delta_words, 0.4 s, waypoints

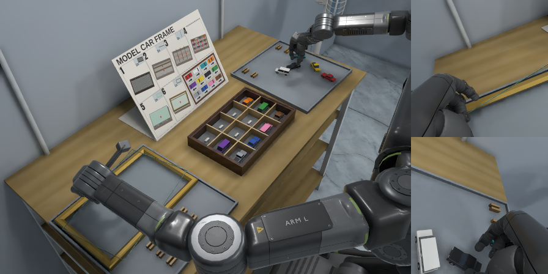R 356 821 1260, 0 100 0, -38 0 92, 16, tips 16 25 125, 16 68 126, 7 44 74, -10 40 66, -21 39 60. L -280 773 581, 18 95 26, 82 0 -57, 55, tips 15 1 124, 15 -94 125, 6 -44 74, -10 -40 66, -22 -39 60. Base. Camera 868, -1 71 71, 100 1 0

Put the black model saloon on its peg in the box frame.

R down 14 close 1t500500500i500500500m500500500r500500499l500500500 L right 0 close 1t500500500i500500500m500500499r500500500l500500500 B500500500
